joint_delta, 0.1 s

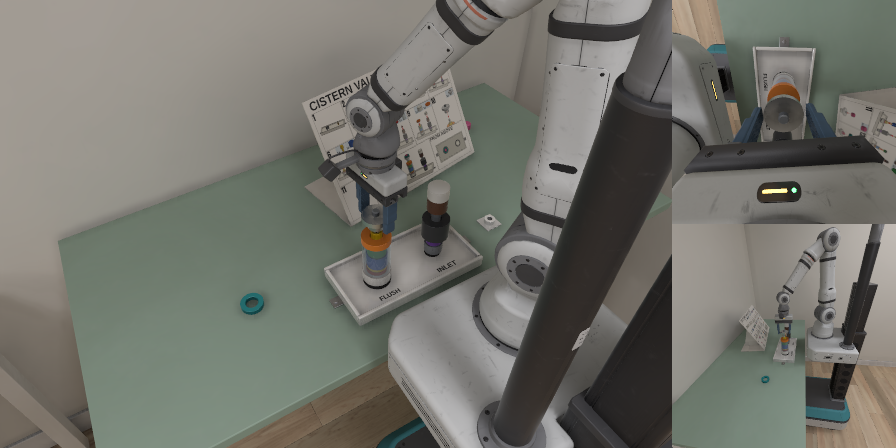R joints -24 0 143 0 37 -73, 327 119 996, 0 0 -100, 99 12 0, 62. Torso joints 520. Base. Camera -236 453 1627, 65 -29 -70, -47 -88 -7

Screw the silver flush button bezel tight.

R500499499501503213500 B500500500
